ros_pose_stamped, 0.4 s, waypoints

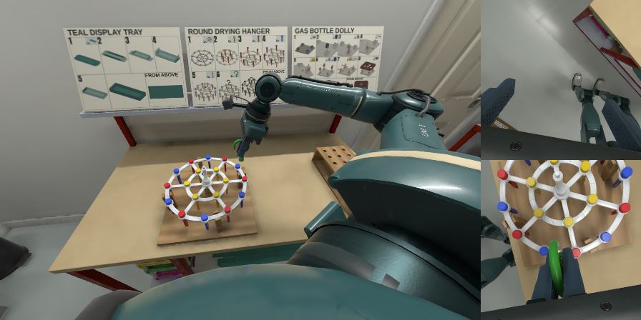R 418 -299 1089, 17 29 -94, 85 -53 -1, 7. L 406 398 1162, 0 0 -100, 0 -100 0, 110. Base. Head -37 42. Camera 96 -51 1414, 59 -45 -67, -61 -79 0
right_pose: {position: {x: 0.4179, y: -0.2988, z: 1.0890}, orientation: {x: -0.862, y: -0.477, z: -0.145, w: 0.087}}
right_gripper: {position: 0.0072}
left_pose: {position: {x: 0.4058, y: 0.3979, z: 1.1618}, orientation: {x: -1.000, y: -0.001, z: 0.000, w: 0.001}}
left_gripper: {position: 0.1100}
base: {forward: 0.0000, left: 0.0000, turn_left: 0.000}
head: {pan: -0.653, tilt: 0.728}

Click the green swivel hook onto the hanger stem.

right_pose: {position: {x: 0.4820, y: -0.2281, z: 1.0832}, orientation: {x: -0.858, y: -0.484, z: -0.149, w: 0.087}}
right_gripper: {position: 0.0000}
left_pose: {position: {x: 0.4058, y: 0.3981, z: 1.1618}, orientation: {x: -1.000, y: -0.001, z: 0.000, w: 0.000}}
base: {forward: 0.0001, left: 0.0002, turn_left: 0.000}
head: {pan: -0.652, tilt: 0.728}
